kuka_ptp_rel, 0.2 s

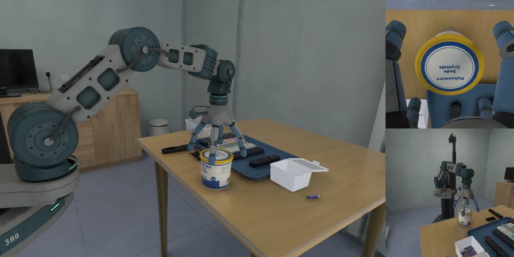R joints -22 -30 44 64 0 71 -38, 512 454 129, 0 0 -100, 0 100 0, 160, tips 0 -92 158, 91 0 158, 0 91 158, -91 0 158. Torso joints 525. Camera 619 -315 443, -23 93 -30, 97 24 1

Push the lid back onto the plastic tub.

PTP_REL {A1 -0.32, A2 0.59, A3 -2.12, A4 -1.14, A5 0.00, A6 3.25, A7 -0.27}
SET_index({index_x 1.1, index_y 0.0, index_z 0.2})
